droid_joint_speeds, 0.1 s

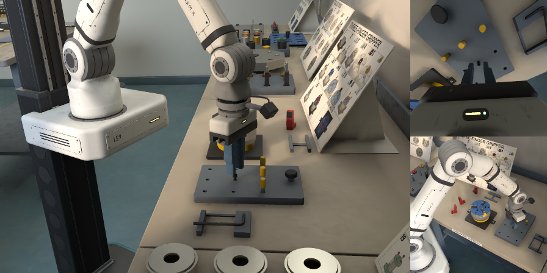R joints 8 33 110 0 37 -5, 557 -70 51, 0 0 -100, -5 -100 0, 22. Torso joints 524. Base. Camera 981 -771 468, -53 75 -39, 83 56 -5

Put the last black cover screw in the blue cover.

[0.00, 0.11, -0.01, 0.00, -0.10, 0.00, 0.80, -0.001, 0.000, 0.000, 0.00]
